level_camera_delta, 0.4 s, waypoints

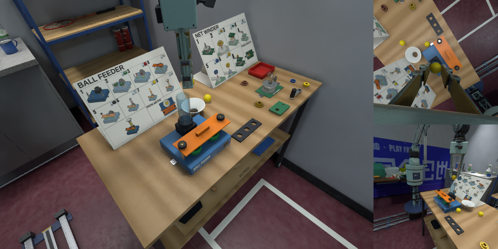R -23 324 545, 1 100 1, -2 1 -100, 38. Base. Camera 626, -6 70 71, 100 8 0

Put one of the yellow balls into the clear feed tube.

R476537502499495501490 B500500500
